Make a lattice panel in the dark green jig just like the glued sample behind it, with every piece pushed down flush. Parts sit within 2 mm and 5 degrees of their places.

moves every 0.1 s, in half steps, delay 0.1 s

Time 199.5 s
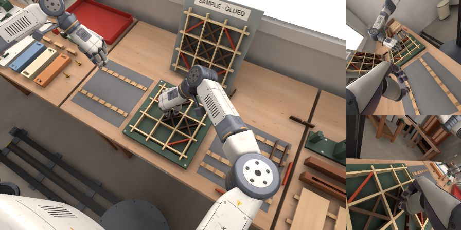C563 R487679338496600500401496490001t514532624i517554626m506543567r490540559l479539554e535621268 L420652381500600500414500550016t515469624i524438625m506438625r490460566l479461559e345608338

Rt501498500i499507499m500500506l500500502
Rt500504500m500500505r500500502
Rt500505500i500500498r500500502l500500502
Rr500500502
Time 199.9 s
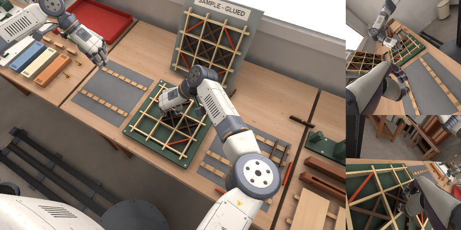C563 R487679338496600500401496490008t515530624i515562626m506543573r490540562l479539556e535621268 L420652381500600500414500550016t515469624i524438625m506438625r490460566l479461559e345608338

R500498500m500500501r500500502l501500502
R500494500i500500501r500500502
R502484498r500500502l500500502
R502470496
